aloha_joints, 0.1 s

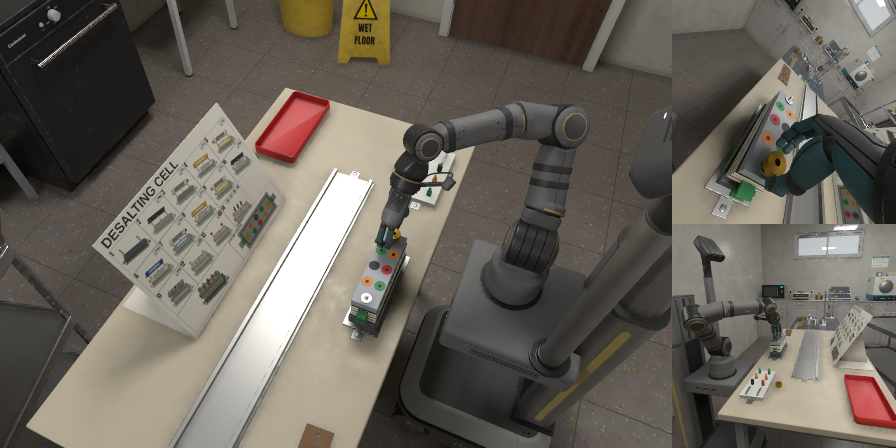R joints -89 -48 -58 120 -15 61 -42, 341 115 115, 0 0 -100, 21 98 0, 38, tips 7 12 104, 20 63 105, 5 63 105. Torso joints 385. Base. Camera 188 755 1033, 24 -54 -80, -92 -40 0
[-1.554, -0.838, -1.014, 2.096, -0.264, 1.070, -0.739, 0.47, 0.007, 0.012, 0.104, 0.020, 0.063, 0.105, 0.005, 0.063, 0.105, 0.385, 0.000, 0.000, 0.000]

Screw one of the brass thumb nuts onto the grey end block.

[-1.552, -0.859, -1.021, 2.092, -0.267, 1.099, -0.771, 0.49, 0.013, 0.012, 0.105, 0.020, 0.063, 0.105, 0.005, 0.063, 0.105, 0.385, 0.000, 0.000, 0.000]
